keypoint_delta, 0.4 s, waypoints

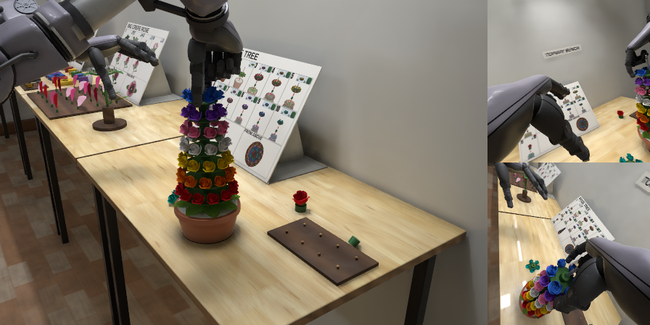R -67 193 761, -8 100 -2, 22 4 98, 47, tips 15 4 124, 24 89 126, 5 43 73, -11 41 65, -27 38 59. L -243 211 975, 65 75 -15, -73 56 -38, 96, tips 15 12 123, 26 -105 124, 5 -106 125, -16 -106 122, -40 -102 103. Base. Camera 468, 0 39 92, 100 0 0

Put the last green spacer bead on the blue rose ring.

R502483500498501496500501504t500500500i500500500m500500501r500500500l500500501 L500500500t500500500i500500500m500500500 B500500500
